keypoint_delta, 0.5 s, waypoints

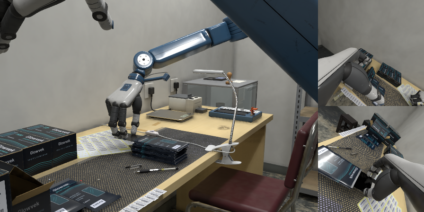R -116 336 1164, -1 100 0, -55 -1 -83, 48, tips 19 27 177, 34 94 178, 9 98 179, -14 61 79, -31 59 72. L -170 -27 552, -12 60 79, 98 -5 18, 136, tips 21 15 175, 30 -148 177, 6 -149 178, -18 -150 173, -40 -147 146. Camera 404, 0 20 98, 100 0 0

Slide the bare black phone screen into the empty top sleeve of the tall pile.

R524500485492500487508500512t505529494i498487496m499485495r500500500l501500500 L500500500
